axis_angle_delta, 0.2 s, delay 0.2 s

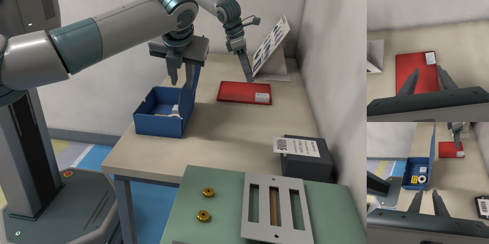R 644 -179 1010, -8 57 -82, 99 -6 -14, 31. L 825 228 883, 38 2 -92, 5 -100 0, 60. Base. Camera 806 -909 1313, -19 85 -50, 98 21 -1

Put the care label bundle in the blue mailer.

right position: 0.0 0.0 0.0
left position: 3.1 -1.2 -1.7; rotation: 0.11 -0.99 0.01 0.7; gripper: 5.9
base: 0.0 0.0 0.0
